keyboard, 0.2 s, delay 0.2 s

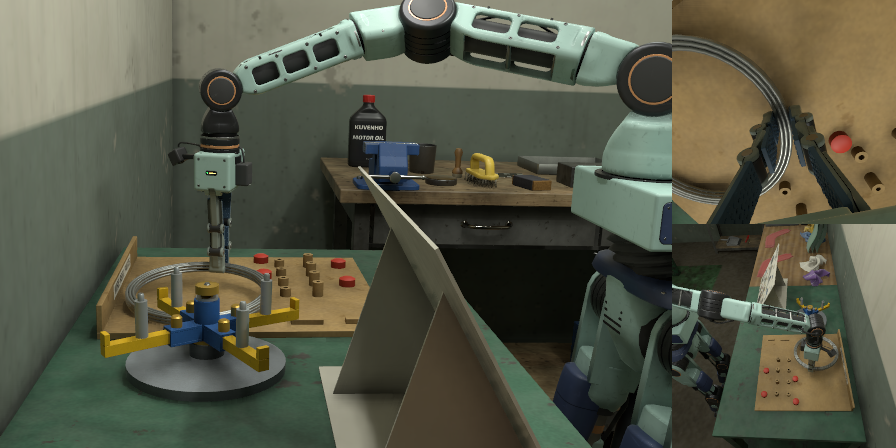R -183 342 1298, 0 100 1, 14 -1 99, 16. Base. Camera 1249, 1 21 98, 100 -4 0

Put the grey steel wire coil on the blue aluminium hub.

> d1 r3 w2 x16
